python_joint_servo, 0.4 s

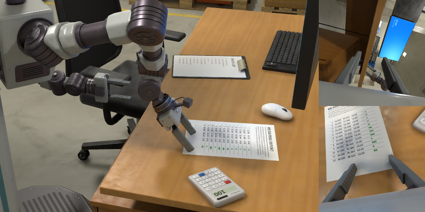R joints -50 130 9 131 -41 -43 7, 439 -445 15, 47 -35 -81, -59 -80 0, 90. L joints -1 32 -51 117 10 -4 109, 435 -12 -6, 71 -70 0, 0 0 100, 56. Torso joints 569. Camera -317 -1574 913, 43 76 -50, 87 -49 0
right.servo_j([-0.877, 2.270, 0.150, 2.280, -0.719, -0.757, 0.118])
right.gripper.move(0.090)
left.servo_j([-0.014, 0.563, -0.883, 2.038, 0.181, -0.063, 1.898])
left.gripper.move(0.056)
torso.move(0.569)

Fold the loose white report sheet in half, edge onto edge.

right.servo_j([-0.759, 2.002, 0.089, 2.398, -0.615, -0.888, -0.357])
left.servo_j([-0.012, 0.559, -0.883, 2.038, 0.179, -0.068, 1.897])
